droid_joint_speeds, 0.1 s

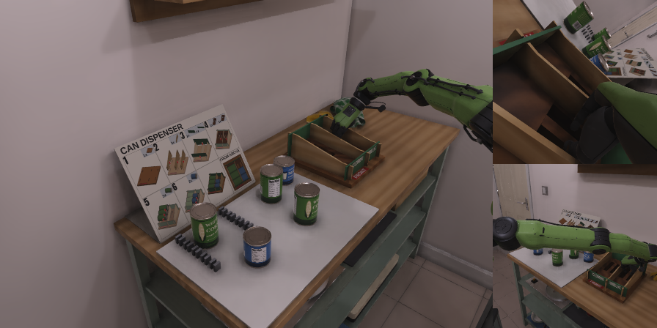R joints -50 86 28 73 42, 238 -743 869, 24 -26 -94, 76 65 1, 9, tips 15 30 123, 16 63 126, 7 44 64, -10 38 58. Torso joints 646. Base. Camera 699 523 1541, -6 -85 -52, -100 9 -2

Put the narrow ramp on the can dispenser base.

[0.00, 0.02, -0.04, 0.05, 0.02, 0.91, 0.000, 0.015, 0.006, 0.000, 0.000, 0.000, 0.000, 0.005, 0.015, 0.000, 0.005, 0.015, 0.098, -0.001, 0.000, -0.01]
